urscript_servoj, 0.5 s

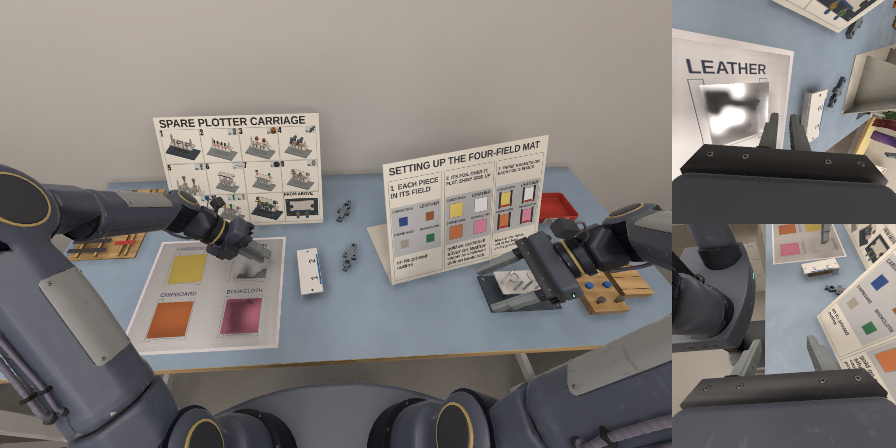R joints 14 6 -30 110 22 85 39, 295 -306 170, -1 73 -68, 100 0 -1, 65. L joints 13 37 2 99 23 50 -27, 473 156 47, 0 -63 -77, 1 -77 63, 16. Torso joints 515. Base. Head -3 50. Camera 50 -5 664, 64 -3 -77, -5 -100 0
servoj([0.2482, 0.1129, -0.5254, 1.9196, 0.3833, 1.4820, 0.6882]) # right
rq_move(105) # right
servoj([0.2278, 0.6408, 0.0312, 1.7301, 0.4063, 0.8808, -0.4729]) # left
rq_move(219) # left
set_torso([0.515])
set_base([0.000, 0.000, 0.0000])
set_head([-0.0536, 0.8713])

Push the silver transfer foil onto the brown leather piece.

servoj([0.2507, 0.7012, 0.0457, 1.7195, 0.4273, 0.8357, -0.5124]) # left
set_base([0.000, 0.000, 0.0002])
